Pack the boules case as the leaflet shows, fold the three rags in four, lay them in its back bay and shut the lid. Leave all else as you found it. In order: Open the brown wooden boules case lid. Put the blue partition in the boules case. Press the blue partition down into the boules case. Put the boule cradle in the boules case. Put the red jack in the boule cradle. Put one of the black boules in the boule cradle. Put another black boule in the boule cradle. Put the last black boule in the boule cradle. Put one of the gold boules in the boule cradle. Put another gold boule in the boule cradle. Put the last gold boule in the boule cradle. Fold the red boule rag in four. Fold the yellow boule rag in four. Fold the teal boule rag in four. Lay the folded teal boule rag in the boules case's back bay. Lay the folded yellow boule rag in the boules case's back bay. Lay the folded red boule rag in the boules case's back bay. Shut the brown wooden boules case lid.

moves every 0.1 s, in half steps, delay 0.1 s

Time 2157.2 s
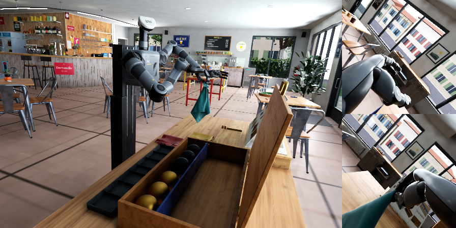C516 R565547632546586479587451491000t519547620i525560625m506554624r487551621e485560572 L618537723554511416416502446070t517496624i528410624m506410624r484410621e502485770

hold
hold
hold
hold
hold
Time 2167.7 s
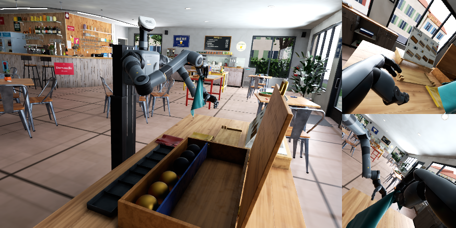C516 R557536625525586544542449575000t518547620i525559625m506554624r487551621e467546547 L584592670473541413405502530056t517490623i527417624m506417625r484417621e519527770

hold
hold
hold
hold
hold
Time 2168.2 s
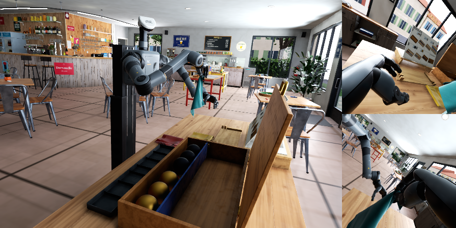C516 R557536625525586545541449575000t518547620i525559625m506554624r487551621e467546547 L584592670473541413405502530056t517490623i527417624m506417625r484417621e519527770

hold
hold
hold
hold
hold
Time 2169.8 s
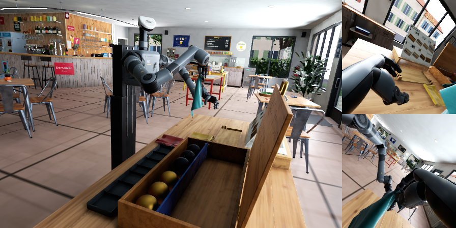C516 R555536626510590543518456588000t518547620i525559625m506554624r487551621e478543552 L585592668468539414406502535056t517490623i527417624m506417625r484417621e522528767

R496500506492472503500 L502502495498504501500
R496500506492472503500 L502500495498506501500
R496498506494472500500 L502500495t500499500r500501500
R496500506493472498500 L504498492498504501500m500501500
R496500508493472498500 L504498492498504501500
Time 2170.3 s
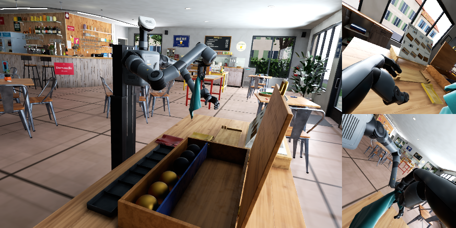C516 R554536628499593538494462592000t518547620i525559625m506554624r487551621e487539557 L586592666465538414408502539055t517489623i527418624m506417625r484418621e524529765

R496500506493472498500 L504498494498506501500
R496498506493472498500 L502500495498506501500t500499500
R496498506491472499500 L502502493498504501500i500501500
R496496506491472499500 L502500493498504501500
R494498506493472498500e525474521 L502500495498504501500
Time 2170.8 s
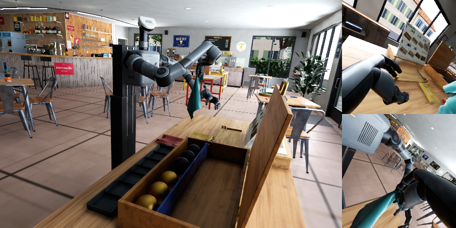C516 R552536629491595530470469590000t518547620i525559625m506554624r487551621e495534564 L586592665460536415410502543053t517488623i527418624m506418625r484418621e527530763

R496498506493474498500e521468516 L502500495498504501500
R496500506495478498500e517468511 L502500495
R496500506495482498500 L502500495500502500500
R497500503496486499500e506478504 L501500497500502500500
R498498501497490499500 L501498497
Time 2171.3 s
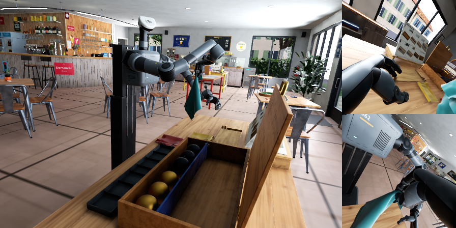C516 R551536631488597523451474583000t518547620i525559625m506555624r487551621e499527567 L587592663458535416411502546053t517488623i527419624m506418625r484418621e528531761

hold
hold
hold
hold
hold
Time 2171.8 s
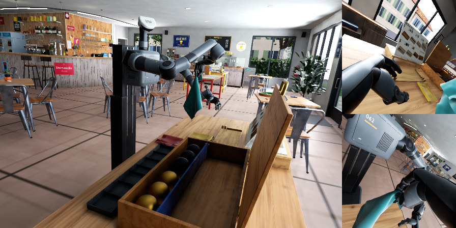C516 R551536631487597522448475582000t518547620i525559625m506555624r487551621e499526567 L587592663458535416411502546053t517488623i527419624m506418625r484418621e528531761

hold
hold
hold
hold
hold
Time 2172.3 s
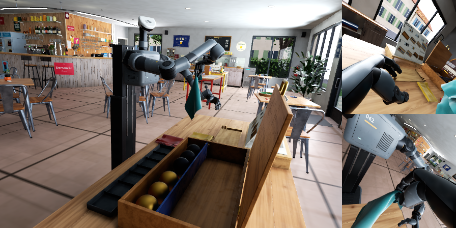C516 R551536631487597522448475582000t518547620i525559625m506555624r487551621e499526567 L587592663458535416411502546053t517488623i527419624m506418625r484418621e528531761

hold
hold
hold
hold
hold
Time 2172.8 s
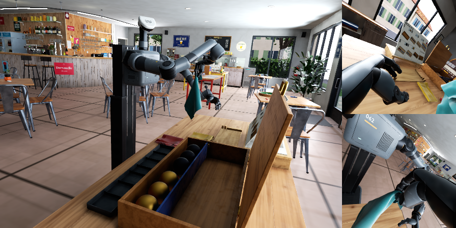C516 R551536631487597522448475582000t518547620i525559625m506555624r487551621e499526567 L587592663458535416411502546053t517488623i527419624m506418625r484418621e528531761

hold
hold
hold
hold
hold
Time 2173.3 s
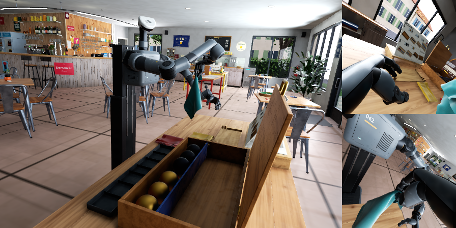C516 R551536631487597522448475582000t518547620i525559625m506555624r487551621e499526567 L587592663458535416411502546053t517488623i527419624m506418625r484418621e528531761

hold
hold
L489494498498498501500r500501500
L477488496498492501500
R498500501 L464484496496486501500t500496500i500503500m500502500r500501500
L453480494494482502500t500499500i500502500r500502500
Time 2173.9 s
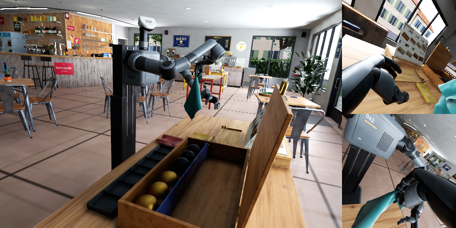C516 R551536631487597522448475582000t518547620i525559625m506555624r487551621e499526567 L583590662462533413409502541051t517487623i527419624m506419625r484419621e525530765

L445476488494478502500t500495500i500503500e450500537
L441474485494478502500t499500500i500501500m500501500
L447476487496482501500m500501500e443516531
L456480490496484501500t500501500e446522526
L461482491496486501500r500501500e444532520
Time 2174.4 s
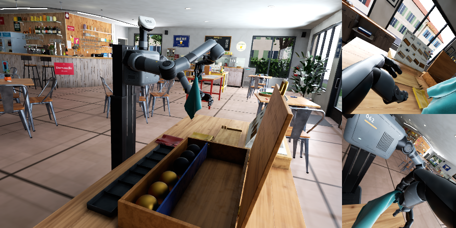C516 R551536631487597522448475582000t518547620i525559625m506555624r487551621e499526567 L570583660478528407403502523048t516485623i526421624m506421625r485421621e510532774

L463484492496488499500m500501500e459518515
L467482491497490499500e494480506
L471482489498490501500e516454503
L473484491498488501500t500499500i500501500m500501500r500501500
L472490482496484501500t500496500i500502500
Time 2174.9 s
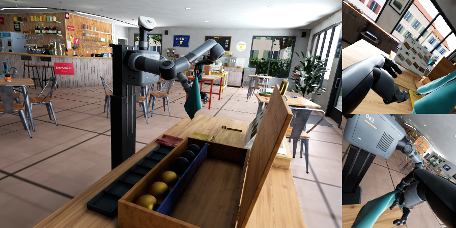C516 R551536631487597522448475582000t518547620i525559625m506555624r487551621e499526567 L562579657489525404401502512047t517485623i526422624m506422625r485421621e507527776

L473496472494482502500t500499500i500501500m500501500
L481502466496484499500
L491506463496488499500
L499506468496492501500
L501506478498494501500
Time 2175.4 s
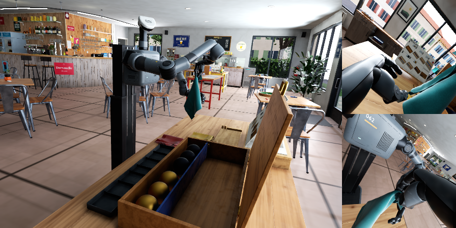C516 R551536631487597522448475582000t518547620i525559625m506555624r487551621e499526567 L558579649501521402400502499045t517484623i526423624m506423625r485422621e512534773

L500502489
L499500496
hold
hold
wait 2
L501502496
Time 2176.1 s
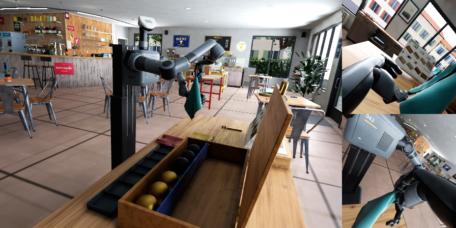C516 R551536631487597522448475582000t518547620i525559625m506555624r487551621e499526567 L558580648503521402400502498045t517484623i526423624m506423625r485422621e512535772

L498502490
L498504482
L500508477
L500508470
L499506468
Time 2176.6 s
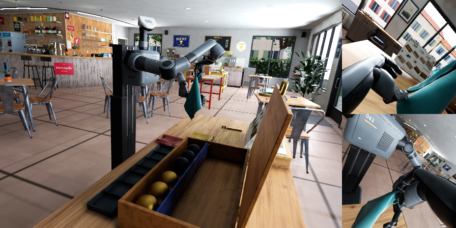C516 R551536631487597522448475582000t518547620i525559625m506555624r487551621e499526567 L558581642503521402400502498045t517484623i526423624m506423625r485422621e515540769

L500506470
L502506471
L502504476
L500502481
L499500485
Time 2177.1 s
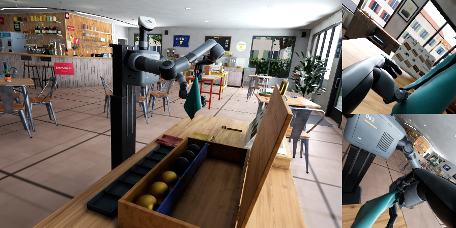C516 R551536631487597522448475582000t518547620i525559625m506555624r487551621e499526567 L558582635503521402400502498045t517484623i526423624m506423625r485422621e518546764

L501500491
L501500496
L499500498
hold
hold
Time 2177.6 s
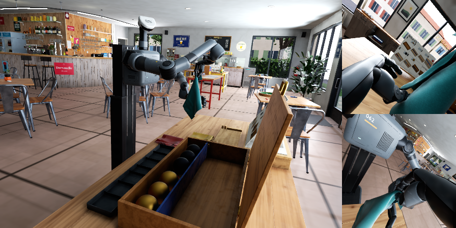C516 R551536631487597522448475582000t518547620i525559625m506555624r487551621e499526567 L558582634503521402400502498045t517484623i526423624m506423625r485422621e519546763

hold
hold
hold
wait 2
L497500499i500501500m500501500r500505500
Lt501492499i500504500m500503499r501506500
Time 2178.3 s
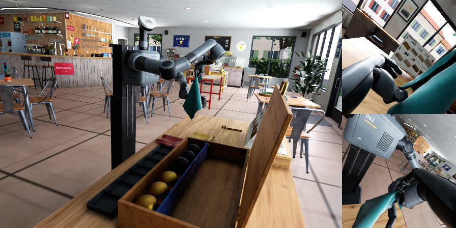C516 R551536631487597522448475582000t518547620i525559625m506555624r487551621e499526567 L558582634503521402400502498044t517484623i526423624m506423625r485423621e519546763

L495500498t500498500i500502500m500502500r500502500
L493500498t500494500i499506500m500507500r500505500
L493500498m500504500r501506500
L493500498t500494500i499506500m500506500
L493500498t500491500i500504500m500505500r501506500
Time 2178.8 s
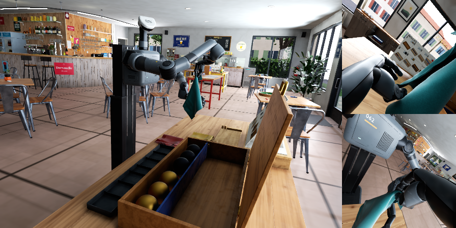C516 R551536631487597522448475582000t518547620i525559625m506555624r487551621e499526567 L557583633503521402400502498030t517476623i526430625m506430624r486432621e519547763

L495500498t500495500i499506500m500507500r501506500
L495500498t500492500i499510500r501506500
L495498498t500497500i500505500m500505500r501506500
L495500498t500497500i500505500m500505500r501506500
L496502499t500497500i500505500m500505500r501506499
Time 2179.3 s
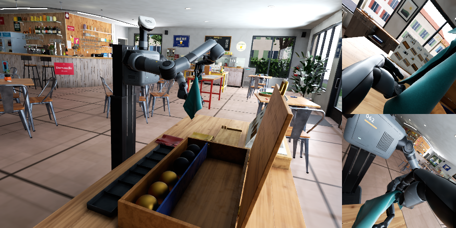C516 R551536631487597522448475582000t518547620i525559625m506555624r487551621e499526567 L555583633503521402400502498013t517468623i525439625m506438625r486441622e519548763

Lt500496500m500505500r501506499
Lt500496500i499506500m500505500r501506500
Lt500496500i499505500m500505500
Lt500496500i499506500m500505500r500505500
Lt500496500i499506499m500505500r500504500
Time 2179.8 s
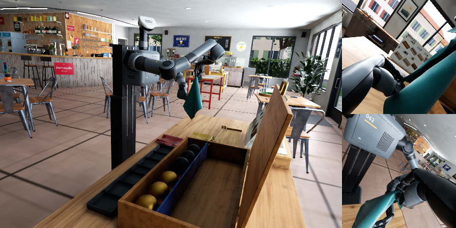C516 R551536631487597522448475582000t518547620i525559625m506555624r487551621e499526567 L555583633503521402400502498000t517462624i524447625m506446625r487449621e519548763

Lt500495500i500506499m500505500
Lt500494500m500505500
Lt500494498m500502499
Lt502479492i499513495m500507496
Lt505466484i498520491m500511494
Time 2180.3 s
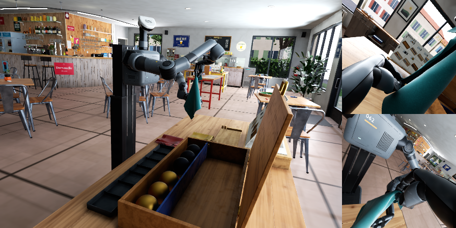C516 R551536631487597522448475582000t518547620i525559625m506555624r487551621e499526567 L555583633503521402400502498000t516462625i524450625m506450625r487452621e519548763

Lt507459478i498524487m500513493
Lt507460479i498524488
hold
hold
hold
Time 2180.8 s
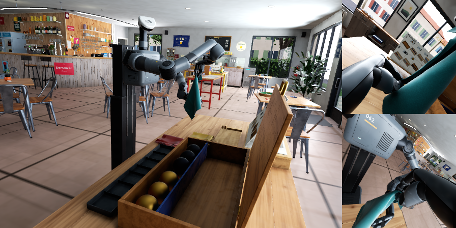C516 R551536631487597522448475582000t518547620i525559625m506555624r487551621e499526567 L555583633503521402400502498000t515459624i524450625m506451625r487452621e519548763

hold
hold
hold
hold
hold
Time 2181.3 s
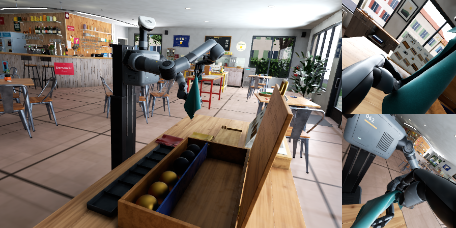C516 R551536631487597522448475582000t518547620i525559625m506555624r487551621e499526567 L555583633503521402400502498000t515459624i524450625m506451625r487452621e519548763

hold
hold
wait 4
R501500497 L504496501502504499500
R501502496500502500500 L510494503502510499500
R502504493503506501500 L516492509504518499500
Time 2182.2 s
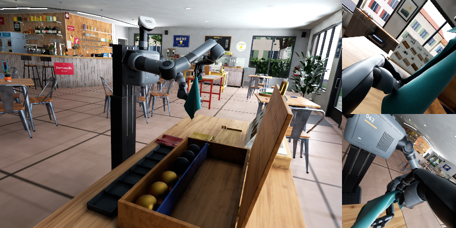C516 R551536630487597522448475582000t518547620i525559625m506555624r487551621e499526567 L556582633501522402400502500000t515459624i524450625m506451625r487452621e519546763

R503506490503508501500 L522490513506524498500
R504506488503508501500 L526488514508528497500
R502508489503508501500 L529486515508530497500
R502508489503508501500 L530488517508530497500
R502506489503508501500 L528490518508530497500
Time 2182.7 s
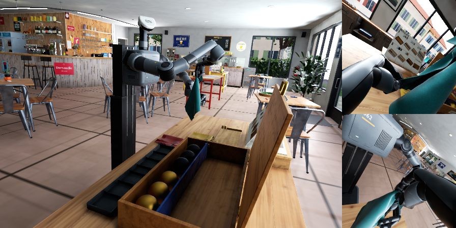C516 R552538628488596525455472585000t518547620i525559625m506555624r487551621e497528564 L561580636478527406403504524000t514458623i524450625m506450625r487452621e523535765

R503504490503508501500 L527490516508530497500
R503506490503508501500e491500488 L527490516508530499500e501508497
R503508490503508501500 L526490514508530499500
R502508489503508503500 L526490514509530497500
R502508489503510503500 L524484513508528493500
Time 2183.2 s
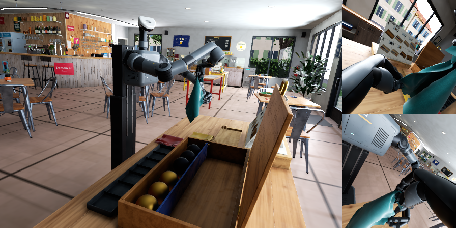C516 R553539625489595528462470587000t518547620i525559625m506555624r487551621e494529561 L567578641454534418413502550000t514458623i524450625m506450625r487452621e524537764

R503508486503512501500 L522480509506522487500t508464480
R501510485504514501500 L519472506504514475500
R501510485504516501500 L515468505500506466500
R502512487504516501500 L511466507499504462500
R502512489504518501500 L510466505501502461500
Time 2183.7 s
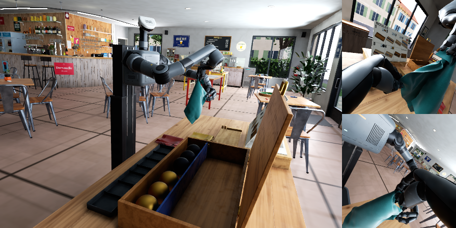C516 R554542621491594533473466590000t518547620i525559625m506554624r487551621e489532557 L572572643451547427423517562000t514458623i524451625m506450626r487452621e524536764

R504514488504518501500 L514466503500502460500
R505512483504518501500 L514466503498502460500
R503512484504518501500 L513468502499502462500e496490506
R503512486504518501500 L514466503499502462500e496490506
R502512489506518500500 L511464502498504460500e494496506
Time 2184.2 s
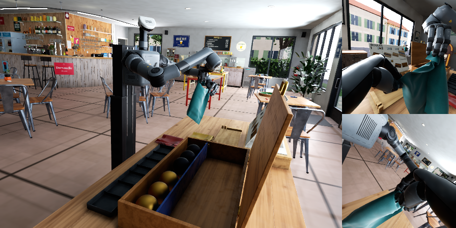C516 R555545618497593537489462592000t518547620i525559625m506555624r487551621e483536552 L576563644470562427436543563000t514457623i524451625m506450626r487452621e523533766

R502512487506518500500m500491495 L510466503499502462500
R504512488506518500500 L510466503502500463500
R505512490506520500500 L509466501503500467500
R503514490509524501500 L508468497504498477500
R503514490513526500500 L504466494508494487500
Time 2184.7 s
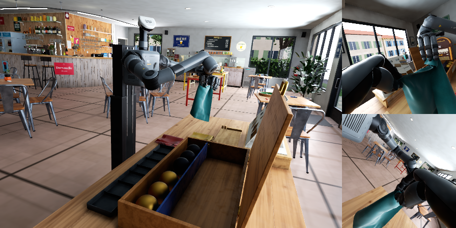C516 R556549615504590543505457590000t518547620i525559625m506555624r487551621e475541549 L579555645491569428454561564000t514457623i524451625m506450626r487452621e522529767

R505514492514528497500e458518483 L502466493510492492500
R506512494514528497500 L502466493510492492500
R504510494512522498500 L502472495508492493500
R503506497510518498500 L504478499506494494500
R501506497508516499500 L504482501505494496500e496474501
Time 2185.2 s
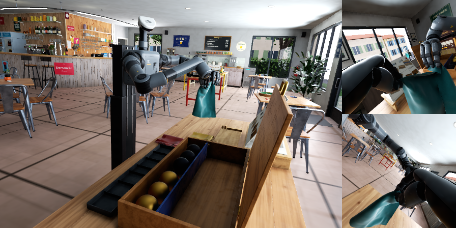C516 R558551613516585551524447581000t518547620i525559625m506555624r487551621e465545545 L580547643501575434454559566000t514457623i524451625m506450626r487452621e524510766

R503508497508518499500 L499480498505494496500
R502512495512522498500 L496474495506494494500
R502514495515526499500 L500468494509492490500
R502514495515528499500 L501464491509490490500
R504512494514528497500 L501462491509490490500
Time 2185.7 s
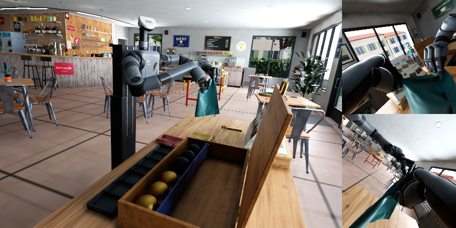C516 R559554612527579555539439569000t518547620i525559625m506555624r487551621e455549544 L581540642510579440453557568000t514457623i524451625m506450626r487452621e523514767

R507512495514526497500 L502464493508492493500
R505510496512524498500e468502494 L503468497508492493500
R503510497510522498500 L501472497508494493500
R501508497508516499500 L501478497506494494500
R499506498506510500500 L501484497
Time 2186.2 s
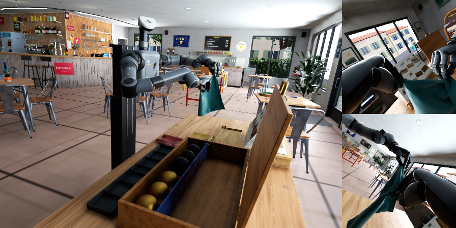C516 R561557611541572556551431551000t518547620i525559625m506555624r487551621e447551543 L581532641519583447452555569000t514457623i524450625m506450626r487452621e525514766

R501504497502508499500 L500492500502498499500
R501504497500504500500
hold
hold
hold
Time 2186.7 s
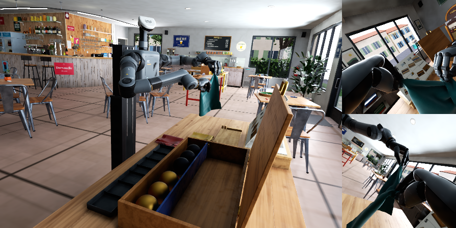C516 R561557611544571556553430548000t518548620i525559625m506555624r487551621e446551543 L582531641521583448452554568000t514457623i524450625m506450626r487452621e525514766

hold
hold
hold
hold
hold
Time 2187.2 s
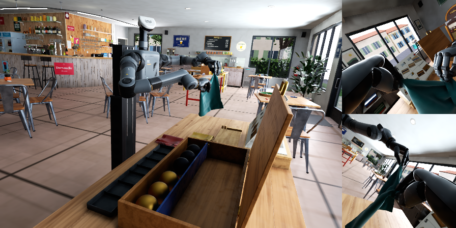C516 R561557611544571556553430548000t518548620i525559625m506555624r487551621e446551543 L582531641521583448452554568000t514457623i524450625m506450626r487452621e525514766

hold
hold
hold
hold
hold
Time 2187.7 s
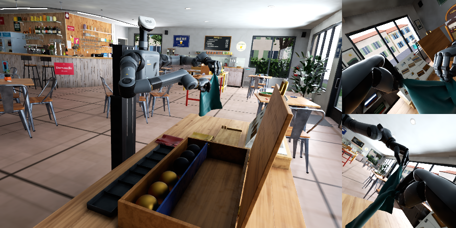C516 R561557611544571556553430548000t518548620i525559625m506555624r487551621e446551543 L582531641521583448452554568000t514457623i524450625m506450626r487452621e525514766

Rm500490495
Rt503520489i498480491m500493496r500501500
Rt501504498i499491496m500499499r499506500
Rt499488503i500501499m500505500r499508500
Rt499484503i500503499m500506500r499508500
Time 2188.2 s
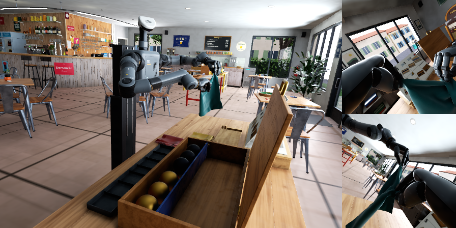C516 R561557611544571556553430548000t518547620i525559625m506557624r487554621e446551543 L582531641521583448452554568000t514457623i524450625m506450626r487452621e525514766

Rt499483503i500504500m500506500r499507500
Rt499491502m500503501
Rt500498500i500501500r500502500
Rt500500499i500501500m500501500r500502500
Rt500495500i501506500m500506500r499507500
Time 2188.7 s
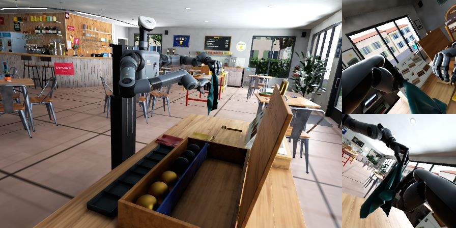C516 R561557610543571555553430548016t517530624i525563624m506563625r486562621e446551543 L582531641521583448452555568000t514457623i524450625m506450626r487452621e525514766

hold
hold
Rt500498500
hold
hold
